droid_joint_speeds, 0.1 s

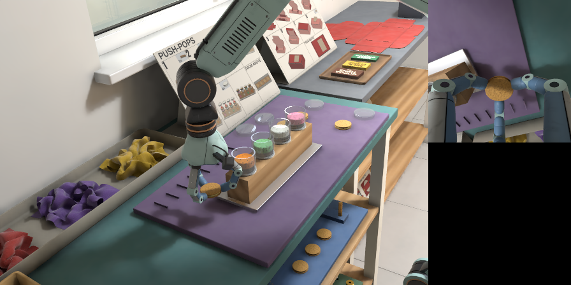R joints -37 46 84 -7 44 4, 441 354 73, 0 0 -100, 79 62 0, 38, tips 0 -30 132, 24 14 133, -21 11 133. Torso joints 280. Base. Camera -99 985 651, 55 -68 -48, -81 -58 -10

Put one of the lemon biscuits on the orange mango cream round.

[0.03, -0.46, 0.22, 0.03, 0.24, -0.07, 0.84, 0.000, 0.016, -0.006, -0.008, -0.016, -0.017, 0.021, -0.008, -0.012, 0.000, 0.000, 0.000, 0.00]
